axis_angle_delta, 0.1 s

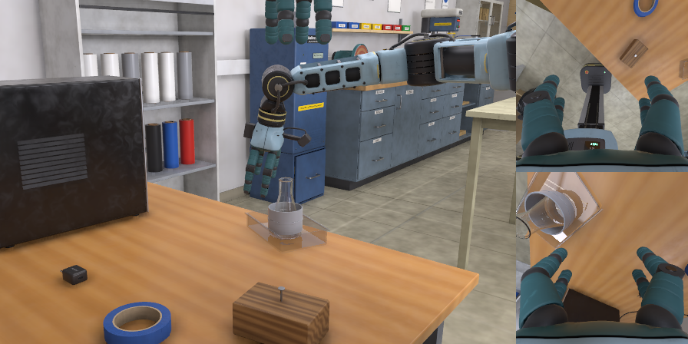R 461 -600 182, 14 -15 -98, 27 96 -11, 94, tips 18 -55 131, 19 56 131, -19 55 131, -19 -55 131. L 469 -83 491, 0 0 -100, 0 -100 0, 112, tips 19 66 131, 19 -66 131, -19 -66 131, -19 66 131. Camera 556 490 480, -8 -97 -25, -100 8 0

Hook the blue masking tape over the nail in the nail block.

right position: 3.2 5.3 -1.4; rotation: -0.16 0.02 0.99 18.2; gripper: 9.4; thumb: 0.0 0.0 0.0; index: 0.0 0.1 0.0; middle: 0.0 0.0 0.0; ring: 0.0 0.0 0.0
left position: 0.0 0.0 0.0
